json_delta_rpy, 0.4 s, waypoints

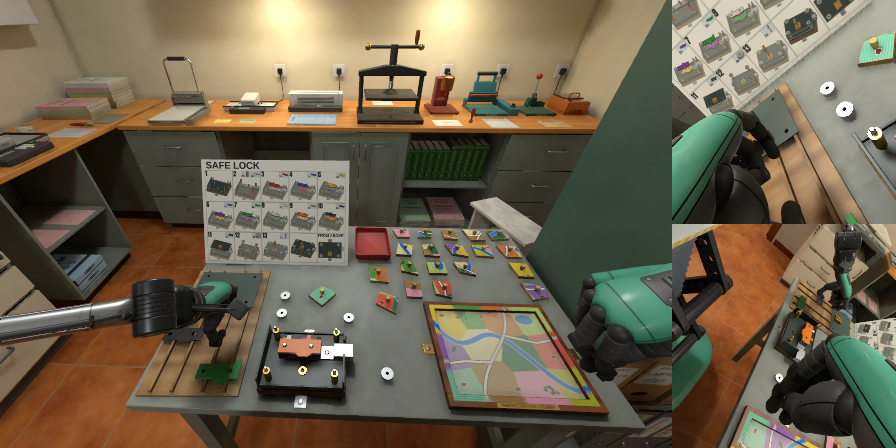R 296 -260 1082, 0 0 -100, -3 100 0, 0, tips 15 59 118, 22 44 122, 5 40 120, -10 42 57, -21 42 51. L 422 268 890, 0 0 -100, -100 -7 0, 27, tips 16 -18 106, 16 -76 108, 6 -44 74, -10 -41 66, -21 -39 59. Base. Head 6 34. Camera 111 10 1395, 80 9 -60, 11 -99 -1

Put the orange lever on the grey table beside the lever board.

{"right": {"position": {"x": -0.2, "y": -0.2, "z": -0.1}, "thumb": {"thumb_x": 2.2, "thumb_y": 4.5, "thumb_z": -2.3}, "index": {"index_x": -1.0, "index_y": -3.5, "index_z": -1.3}, "middle": {"middle_x": 0.1, "middle_y": 0.5, "middle_z": -0.2}, "ring": {"ring_x": 0.1, "ring_y": 0.0, "ring_z": 0.4}, "little": {"little_x": 0.1, "little_y": 0.0, "little_z": -0.1}}, "left": {"position": {"x": -11.9, "y": -151.2, "z": -11.7}, "rotation": {"roll": 0.0, "pitch": 0.1, "yaw": 0.0}, "thumb": {"thumb_x": -0.1, "thumb_y": 0.2, "thumb_z": -0.2}, "index": {"index_x": 0.0, "index_y": 0.2, "index_z": 0.0}, "middle": {"middle_x": 0.0, "middle_y": 0.0, "middle_z": -0.5}, "ring": {"ring_x": -0.1, "ring_y": -0.2, "ring_z": -0.2}, "little": {"little_x": 0.2, "little_y": 0.1, "little_z": 0.0}}, "base": {"forward": -0.1, "left": 0.0, "turn_left": 0.0}}
